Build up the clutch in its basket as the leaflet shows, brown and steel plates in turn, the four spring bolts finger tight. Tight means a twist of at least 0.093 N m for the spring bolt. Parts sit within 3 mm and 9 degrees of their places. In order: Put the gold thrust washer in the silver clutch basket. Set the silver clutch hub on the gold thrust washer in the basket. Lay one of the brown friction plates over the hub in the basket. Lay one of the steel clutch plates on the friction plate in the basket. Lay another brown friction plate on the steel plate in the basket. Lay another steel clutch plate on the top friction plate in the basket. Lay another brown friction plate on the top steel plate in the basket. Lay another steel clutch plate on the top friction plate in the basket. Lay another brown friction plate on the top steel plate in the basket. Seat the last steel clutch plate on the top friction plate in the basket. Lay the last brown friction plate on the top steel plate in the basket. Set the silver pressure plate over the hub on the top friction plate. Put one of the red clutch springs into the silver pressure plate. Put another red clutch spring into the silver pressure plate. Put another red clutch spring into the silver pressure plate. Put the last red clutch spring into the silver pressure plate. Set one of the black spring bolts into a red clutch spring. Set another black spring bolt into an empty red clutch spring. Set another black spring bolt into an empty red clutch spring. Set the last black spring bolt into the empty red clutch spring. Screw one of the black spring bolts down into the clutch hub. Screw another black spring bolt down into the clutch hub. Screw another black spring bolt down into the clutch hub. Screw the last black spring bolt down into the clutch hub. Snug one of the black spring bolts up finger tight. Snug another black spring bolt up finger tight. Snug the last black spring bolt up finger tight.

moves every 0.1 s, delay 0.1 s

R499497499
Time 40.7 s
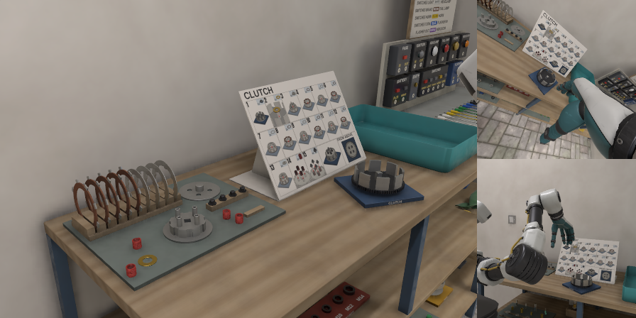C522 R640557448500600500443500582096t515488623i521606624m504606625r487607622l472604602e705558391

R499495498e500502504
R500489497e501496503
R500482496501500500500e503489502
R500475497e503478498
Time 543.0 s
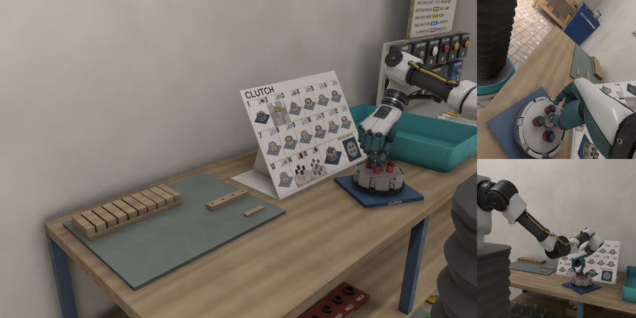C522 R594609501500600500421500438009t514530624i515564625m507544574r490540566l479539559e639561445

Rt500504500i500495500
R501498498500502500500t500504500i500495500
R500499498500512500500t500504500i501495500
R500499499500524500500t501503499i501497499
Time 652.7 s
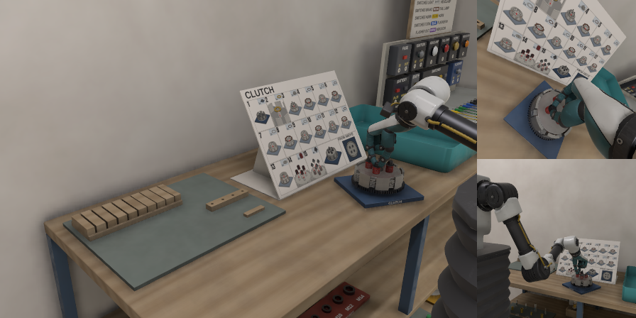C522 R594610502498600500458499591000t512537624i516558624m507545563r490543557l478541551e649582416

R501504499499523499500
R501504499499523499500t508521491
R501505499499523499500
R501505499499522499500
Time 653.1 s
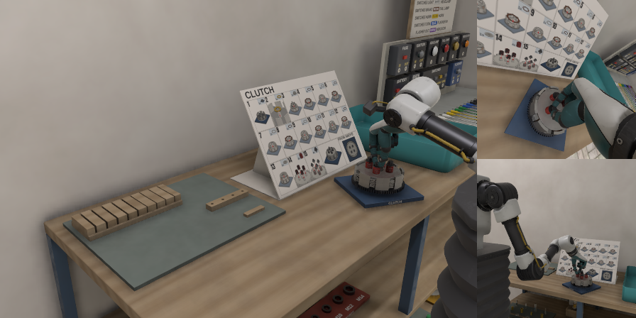C522 R594610502498600500488499599000t511537623i516557624m507545563r490543556l478541551e640583413

R501504499499515499500t509522492i502486495
hold
hold
Rt510522491
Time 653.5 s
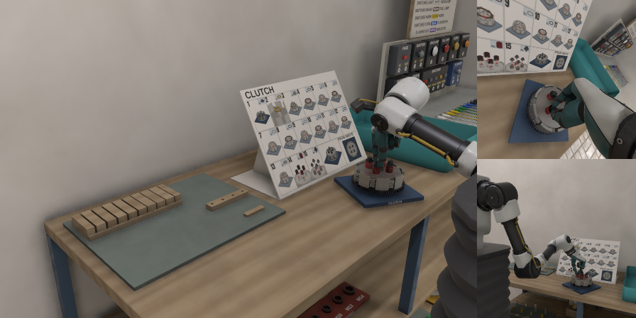C522 R594610502499600501508499600000t511536623i516557624m507545563r490543556l478541551e635583412

hold
R501505498499505499500
R501505498499512499500
R501505498499518499500
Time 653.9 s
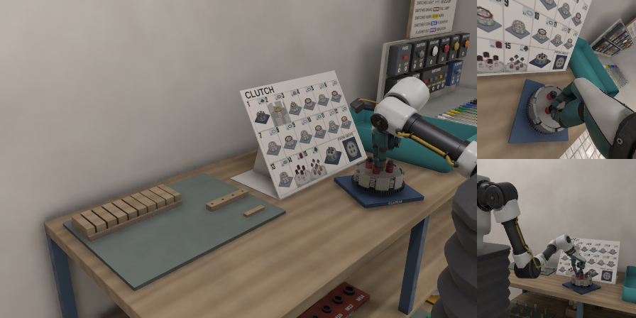C522 R594610502499600501510499599000t512537623i516557624m507545563r490543556l478541551e634583412

R501505498499521499500t511522491
R501504498499518499500
hold
hold
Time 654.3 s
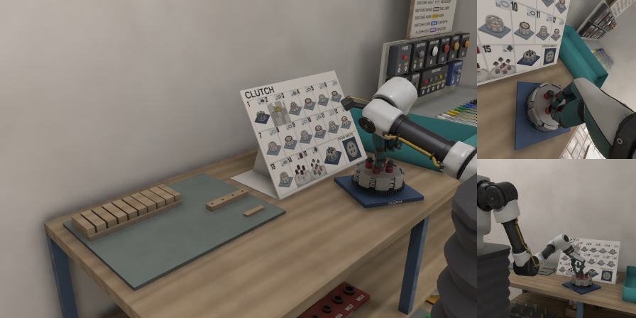C522 R594610502499600501532499595000t512537623i516557624m507545563r490543556l478541551e628582412

hold
hold
hold
R501505498499507500500
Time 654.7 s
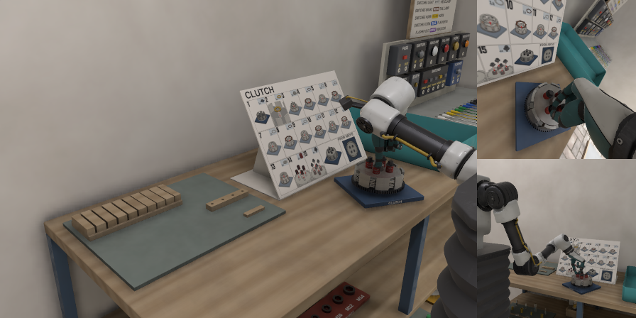C522 R594610502499600501536499593000t512537624i516557624m507545563r490543556l478541551e627582412

R501505498499513500500t512522491i502487495
R501505498499516499500
R501505498499515499500
R501504498499510499500
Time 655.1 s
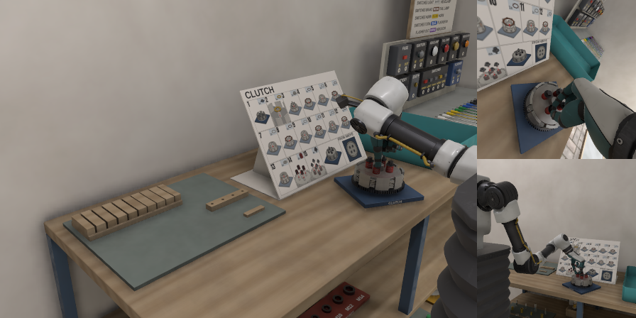C522 R594610502499600501550499586000t512536624i516557624m507545563r490543556l478541551e624581413

hold
Rt514523491
R499504499499501500500
hold
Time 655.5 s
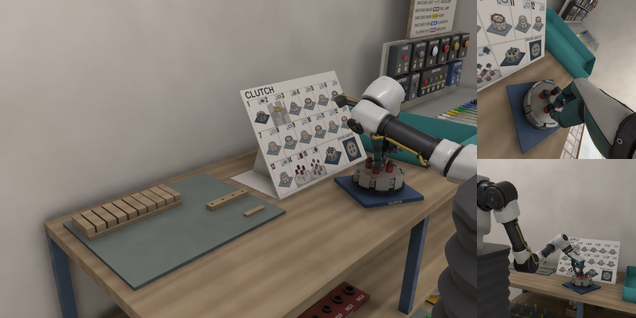C522 R595610501500600501555499583000t515537624i516557624m507545563r490543556l478541551e622581414

hold
R498501501t507516494i502490497
R498498501t502506498i500497499
Rt500499500i500501500
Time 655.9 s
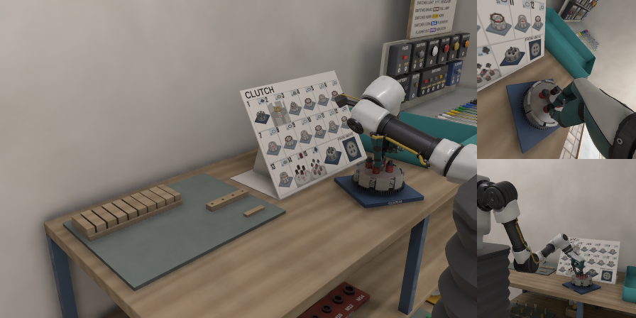C522 R595610501500600500556500583000t516538624i516557624m507545563r490543556l478541551e622580414

R498498501t500497500i500503500
Rt501497500i500503500
hold
hold
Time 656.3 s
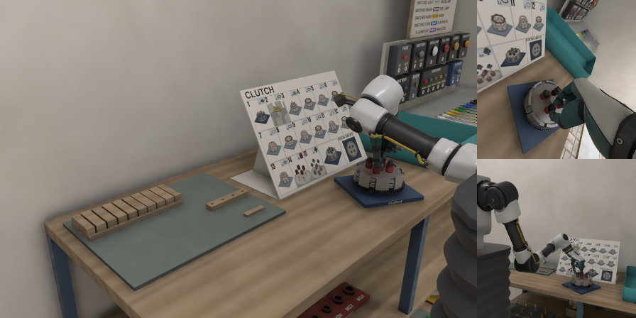C522 R594610502500600500556500583005t514533624i516561624m507545563r490543556l478541551e622580414

R500497499500494500500
R501496500500487500500t501500500
R501497500500475500500
R500499499500465500500i500498500
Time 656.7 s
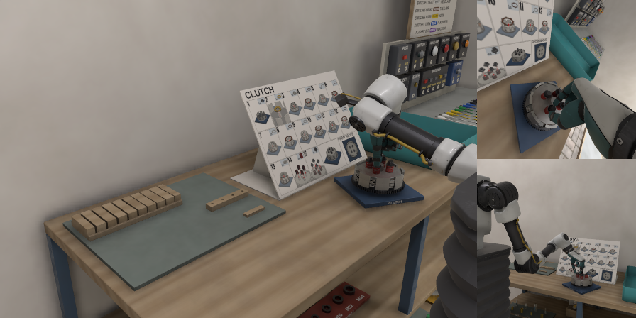C522 R594609502500600500545500589006t515533624i516561624m507545563r490543556l478541551e624581414

R500499499501464500500
R500499499501470501500
R500499499500483501500
hold
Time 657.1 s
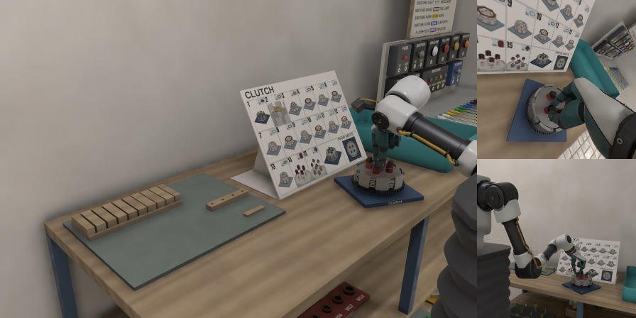C522 R594610502500600500502500600005t516533624i516560624m507545563r490543556l478541551e635583412

R499499498500499500500
hold
hold
hold
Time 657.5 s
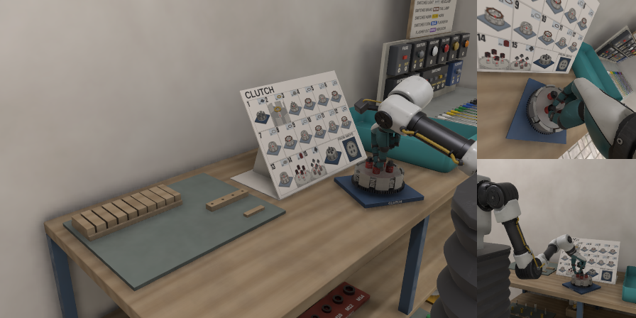C522 R594610502500600500500500600005t516533624i516560624m507545563r490543556l478541551e637583412

R500499500500499500500t499503500i500499501m499499511r500497510l501498508
R499500500500498500500
R499499500500498500500t499501501i500498501
R499499499t500498500i500496500m500500503
Ri500495500
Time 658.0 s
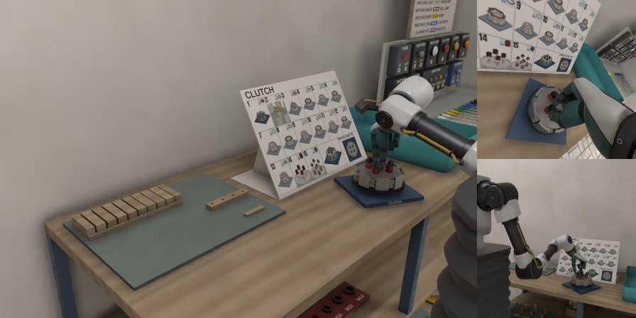C522 R594610502500600500498500600003t515533625i516559625m506544573r490540566l479539559e637583413

Rt500503499i500498499
Rt501512497i502491496m500500499r500500498l500500499
Rt502520494i503483493m500500497r500500497l500500497
Rt502524491i504478490r500500497l501500497
R500500499m500500497r500500497
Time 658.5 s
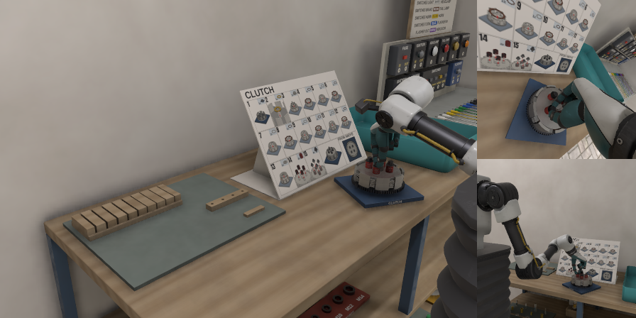C522 R594610502500600500497500600001t515534624i516557625m506544573r490540565l478539558e637583413

R500502499m500500497r500500497l501501498
R499504499i503480491m500500497r500500497l500500498
R499506499m500500497r500500497l500500498
Rm500500497r500501497l500500498
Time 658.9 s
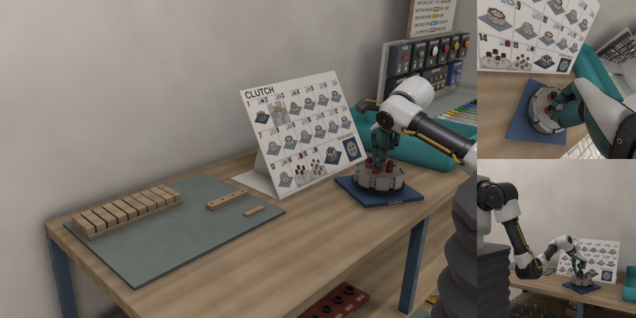C522 R594610502499600500498500600000t516535624i517556625m506544569r490540561l479540555e637583412

hold
R499506499m500500497r500501498l500501498
hold
hold
R499506499499509500500t502523491m500501498r500501499l500501499
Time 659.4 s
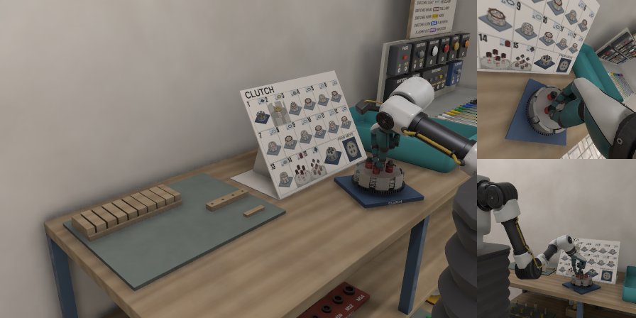C522 R594610502499600501498499600000t516535624i517556625m506544565r490541557l478541552e637583412

R500506499499519500500
R499506498499524499500
R499506498499525499500r499501499
R500506498499525499500
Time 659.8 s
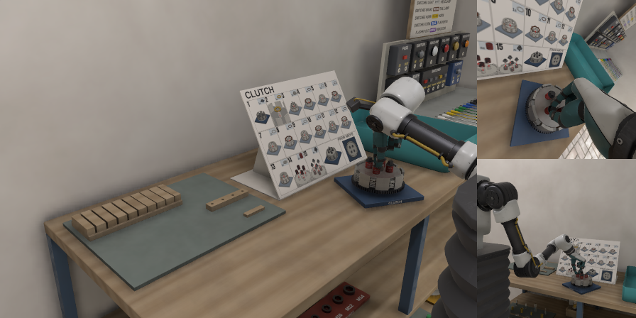C522 R594610502499600501522499598000t513535624i518556625m506545563r490542557l478542551e632583412

R500506498499524499500t507523491r500501499
R500506498498516499500
hold
Rt511523491
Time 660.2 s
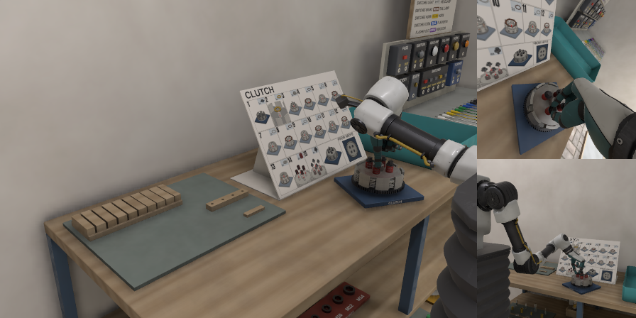C522 R594610502499600501547499588000t511535624i518555625m506545563r490543556l478542551e624581413

hold
hold
R501506497499509500500
R501506497499515500500t512524491i501482492
R500507497498513500500
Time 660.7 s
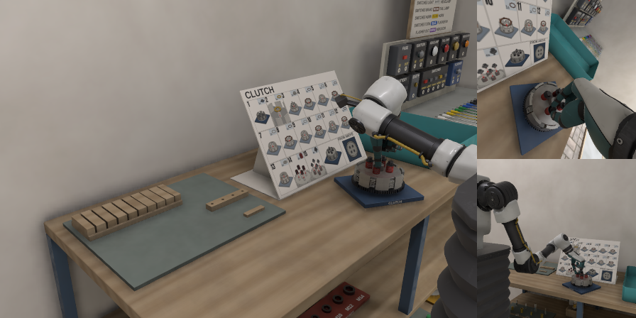C522 R594610502499600502553499585000t511535624i518555625m506545563r490543556l478542551e623581414

R500506497498506499500
Rt515524490i503483493
hold
hold
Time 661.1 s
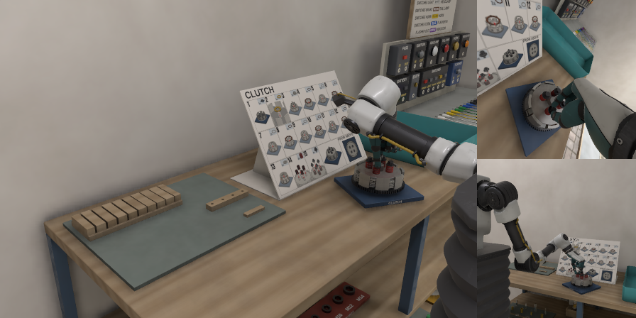C522 R594610502500600501560499580000t511535624i518555625m506545563r490543556l478542551e621580415

hold
hold
R499503498499492500500t515524490i501482492
R499500498499486500500
R499500499499488500500
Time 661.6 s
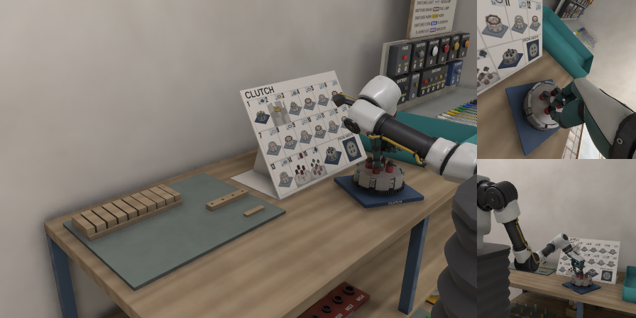C522 R594610502500600501557499582000t512536624i519555625m506545563r490543556l478542551e622580414

R499500499i499480491
R498500499
hold
Ri501481492
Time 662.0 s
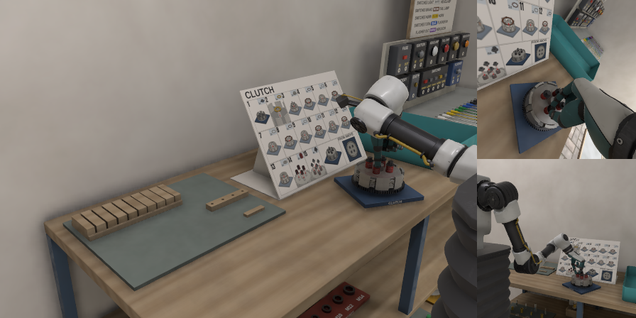C522 R594610502500600501548500588000t514535624i519556625m506545563r490543556l478542551e624581413

Rt507512496i500490496
Rt501500500i501500500
Rt501498500i501502500
Rt501496500i501504500
Rt502495500i499506500m500499503r500499502l500499501
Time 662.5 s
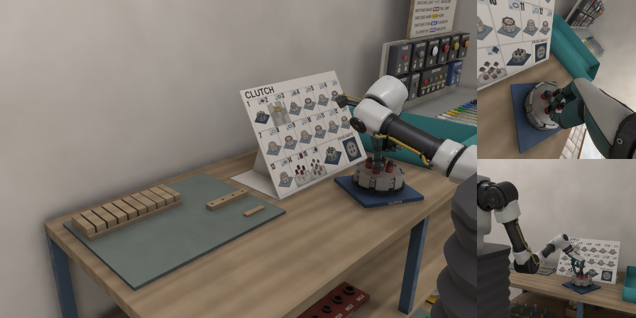C522 R594610502500600500548500588003t513533624i519558625m506545563r490543556l478542551e624581413

Rt501495500i498507500m500500506r500497503l501497503
Rt501498500i497507500m500500506r500498506l501498505
Ri497503500m500500506r500499504
Ri498500500m500499505r500500503l500500502
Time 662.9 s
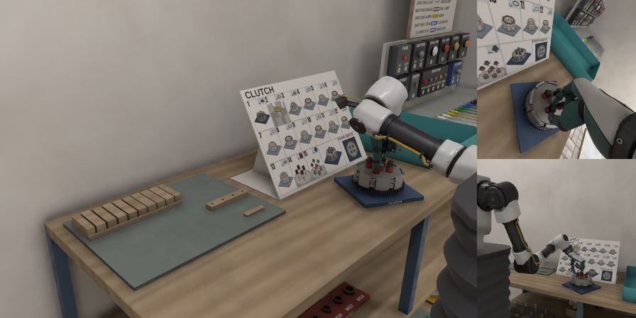C522 R594610502500600500548500588011t515529624i516566625m506544569r490540561l479539555e624581413

Rr500500502l500500502
Rr500500502
Rm500500502r500500502
Rr500500502l500500502
R500498499500498500500r500500502
R500498499500490500500r500500502
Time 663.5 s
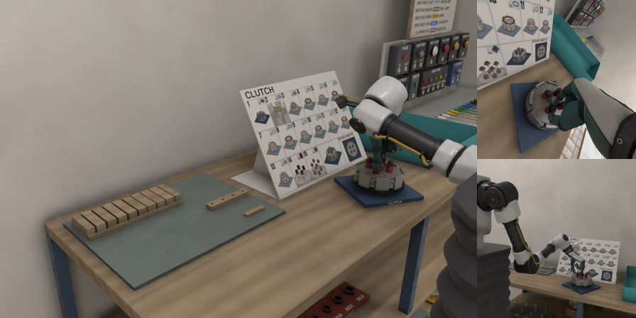C522 R594610502500600500548500588010t515529624i515565625m507543574r490540564l478539558e624581413

R500498499500480500500l501500501
R500498499500467500500
R500498500500457500500
R500497500500451500500
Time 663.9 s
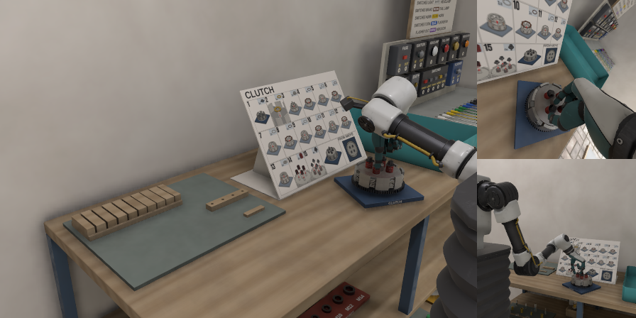C522 R594610502500600500524500597010t515529624i515565625m507543574r490540566l479539559e630583412

R500497499500449501500
R500497499500447501500
R499497499500449501500
R499497500500455501500
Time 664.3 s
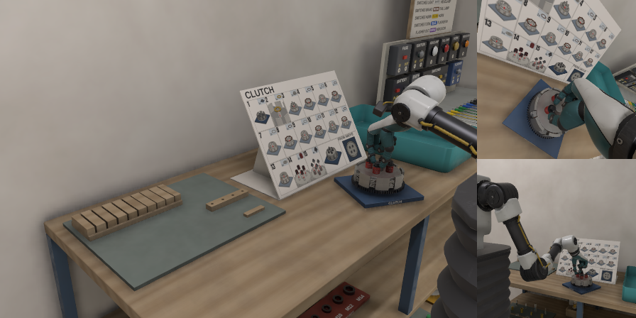C522 R594610502500600500455501589010t515529624i515565625m507543574r490540566l479539560e649581417

R499497499500461501500
R499499499500472501500
R499500499500482501500
R499500499499491500500
